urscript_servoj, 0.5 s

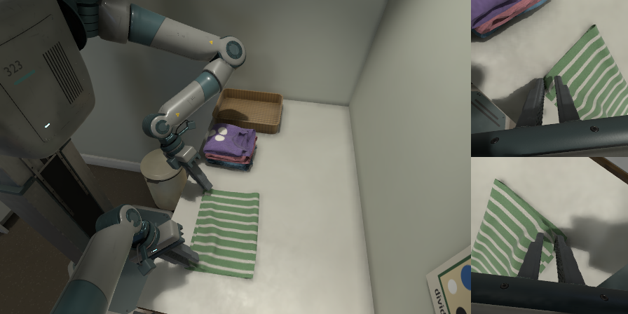R joints 70 43 -121 136 -162 72 -5, 436 -163 29, 43 15 -89, -78 -44 -45, 21. L joints 66 27 -121 137 16 -92 4, 413 87 35, 50 -9 -86, 76 -44 49, 19. Torso joints 778. Base. Camera 623 -424 772, -14 66 -74, 98 19 -1
servoj([1.2198, 0.7522, -2.1104, 2.3692, -2.8355, 1.2615, -0.0950]) # right
rq_move(212) # right
servoj([1.1485, 0.4649, -2.1044, 2.3841, 0.2748, -1.6064, 0.0766]) # left
rq_move(218) # left
set_torso([0.778])
set_base([0.000, 0.000, 0.0000])

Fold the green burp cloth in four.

servoj([1.3192, 0.7573, -2.1015, 2.4508, -2.6767, 1.2786, -0.1665]) # right
servoj([1.2402, 0.4674, -2.0598, 2.4519, 0.4596, -1.6054, 0.0306]) # left
rq_move(210) # left
set_base([0.000, 0.000, -0.0002])
